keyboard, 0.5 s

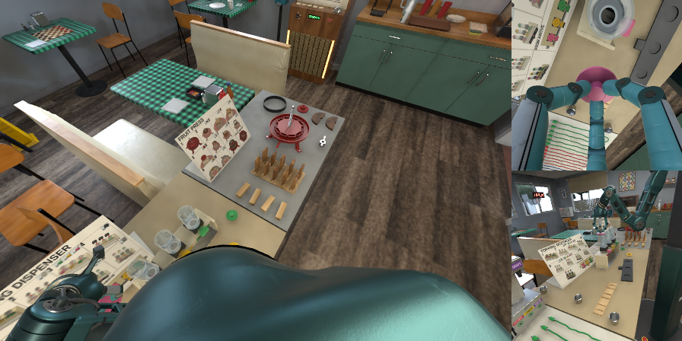R -384 597 16, -6 100 0, 78 5 -62, 16, tips 0 -17 151, 15 8 151, -14 8 151. Base. Head -25 55. Camera 923, 0 82 57, 100 0 0

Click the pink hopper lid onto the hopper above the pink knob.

> d20 f4 w60 e6 l2 x15
